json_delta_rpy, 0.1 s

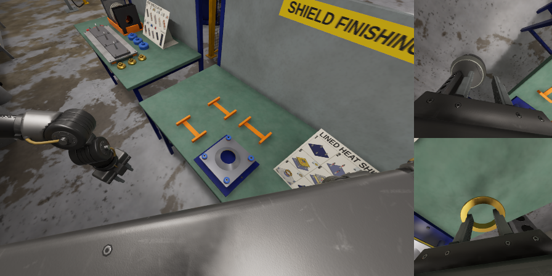R 115 -321 83, -2 17 -98, -99 -17 -1, 44. L 361 279 192, 0 0 -100, 82 -57 0, 42. Base. Head -10 58. Camera 117 -12 772, 52 -9 -85, -17 -98 0

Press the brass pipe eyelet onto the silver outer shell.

{"right": {"position": {"x": 20.9, "y": 5.9, "z": 5.0}, "grip": 0.47}}
